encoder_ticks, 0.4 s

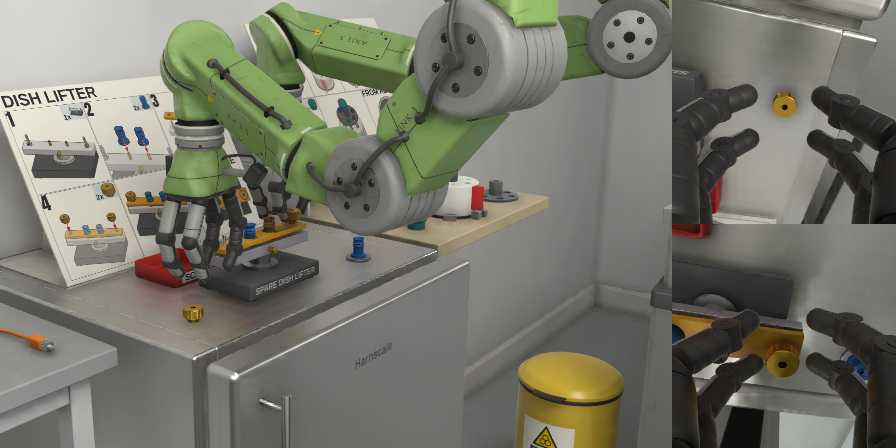R joints -11 -8 74 35 136 125 -129, 526 -114 96, 0 0 -100, 9 -100 0, 32, tips 18 -24 147, 18 24 147, -18 24 147, -18 -25 147. L joints -11 -1 30 86 114 155 39, 479 122 80, 0 0 -100, -7 100 0, 37, tips 18 26 146, 18 -26 146, -18 -27 146, -18 26 147. Torso joints 793. Base. Camera -214 927 422, 51 -82 -27, -85 -53 1
1927,1954,2893,2445,3593,3475,582,32,18,-24,147,18,24,147,-18,24,147,-18,-25,147,1926,2040,2393,3028,3344,3813,2489,37,18,26,146,18,-26,146,-18,-27,146,-18,26,147,793,0,0,2048

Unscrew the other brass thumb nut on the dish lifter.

1944,1950,2832,2545,3554,3536,1068,32,18,-24,147,18,24,147,-18,25,147,-18,-24,147,1926,2039,2393,3028,3344,3813,2489,37,18,26,146,18,-26,146,-18,-27,146,-18,27,147,793,0,0,2048
